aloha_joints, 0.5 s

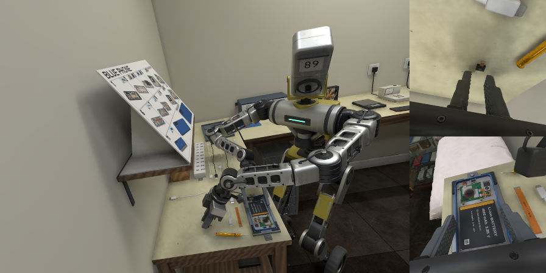R joints 66 37 -85 119 -145 44 42, 447 32 33, 50 66 -57, 80 -60 0, 68. L joints 85 2 -93 52 79 -53 -163, 638 -60 25, 44 -32 -84, 59 81 0, 21. Torso joints 320. Base. Camera 899 425 612, -51 -75 -41, -77 62 -17
[1.485, 0.041, -1.622, 0.909, 1.373, -0.918, -2.842, 0.19, 1.159, 0.649, -1.487, 2.072, -2.528, 0.760, 0.741, 0.62, 0.320, 0.000, 0.000, 0.000]

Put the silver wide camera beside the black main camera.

[1.545, 0.385, -1.643, 1.466, 1.266, -0.977, -2.593, 0.17, 1.158, 0.647, -1.492, 2.068, -2.524, 0.763, 0.739, 0.62, 0.320, 0.000, 0.000, 0.000]
